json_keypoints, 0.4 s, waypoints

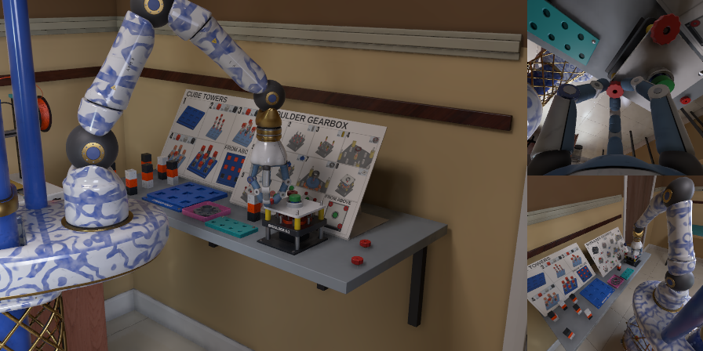R 453 -81 109, 0 0 -100, 47 -88 0, 21, tips 0 -19 146, 16 9 146, -16 9 146. Base. Camera -137 -1352 583, 40 87 -28, 91 -41 0
{"arm": {"points": [453.5, -80.8, 229.2, 443.6, -62.7, 109.2, 462.9, -98.6, 109.1], "thumb": [0.0, -18.5, 146.1], "index": [16.1, 8.6, 146.3], "middle": [-16.1, 9.1, 146.0]}, "base": [0.0, 0.0, 0.000]}

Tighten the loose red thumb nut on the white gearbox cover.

{"arm": {"points": [453.2, -80.6, 229.9, 458.4, -68.7, 109.9, 448.4, -92.6, 109.9], "thumb": [0.0, -5.7, 140.2], "index": [0.2, -0.1, 138.0], "middle": [-1.4, 0.3, 138.1]}}
